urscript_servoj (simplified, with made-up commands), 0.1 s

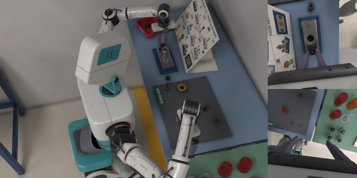R joints 137 66 -98 116 124 -112 56, 320 -300 173, 0 0 -100, 0 -100 0, 128. L joints 113 59 -99 88 -79 101 -67, 481 372 68, 0 0 -100, -100 10 0, 28. Torso joints 206. Base. Camera -43 -844 1425, 15 57 -81, 95 -32 -4
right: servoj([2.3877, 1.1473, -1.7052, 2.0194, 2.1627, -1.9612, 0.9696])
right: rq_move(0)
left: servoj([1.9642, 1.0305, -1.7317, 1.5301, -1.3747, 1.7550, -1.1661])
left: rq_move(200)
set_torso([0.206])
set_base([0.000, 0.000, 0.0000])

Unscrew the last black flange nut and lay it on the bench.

left: servoj([1.9640, 1.0289, -1.7328, 1.5263, -1.3757, 1.7536, -0.6889])
left: rq_move(255)
set_base([0.000, 0.000, -0.0001])
